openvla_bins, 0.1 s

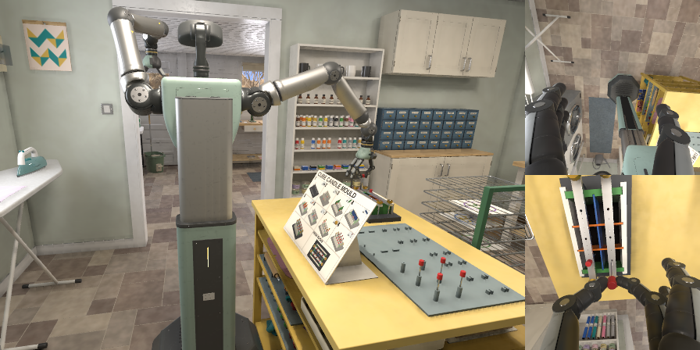R 517 0 1607, -3 96 27, -97 3 -23, 9, tips 0 -15 144, 23 77 145, 0 12 146, -23 78 145. L -572 -471 1642, -3 96 26, 97 -3 23, 126, tips 0 76 145, 23 -74 147, 0 -74 147, -23 -74 147. Base. Camera 1432, 3 -96 -26

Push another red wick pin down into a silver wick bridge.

128 132 129 127 127 131 0 128 128 128 128 128 128 128 128 128 128 128 128 128 128 128 128 128 128 255 128 128 128 128 128 128 128 128 128 128 128 128 128 128 128
